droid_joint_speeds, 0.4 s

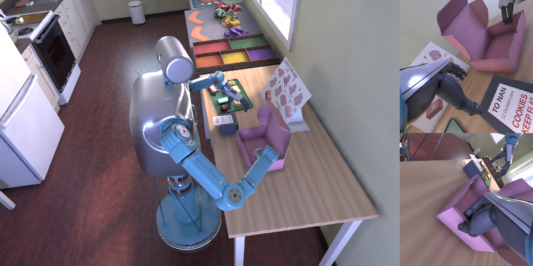R joints 47 42 -58 99 81 -62 -58, 439 -135 66, 14 1 -99, -9 100 0, 4, tips 15 33 124, 20 52 125, 4 53 125. L joints 2 40 -2 131 47 -72 -2, 406 247 133, 10 -6 -99, -85 51 -12, 85, tips 15 3 124, 21 -97 125, 4 -96 126. Torso joints 344. Base. Camera 133 -968 1166, 2 72 -70, 99 -11 -9

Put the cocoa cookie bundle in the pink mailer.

[-0.20, 0.21, -0.01, 0.49, -0.32, 0.16, 0.55, 1.00, 0.000, 0.000, 0.000, 0.000, 0.000, 0.000, 0.000, 0.000, 0.000, -0.46, 0.23, 0.57, -0.30, 0.48, 0.20, -0.44, 0.11, 0.000, 0.000, 0.000, 0.000, 0.000, 0.000, 0.000, 0.000, 0.000, -0.002, 0.000, 0.000, 0.000]
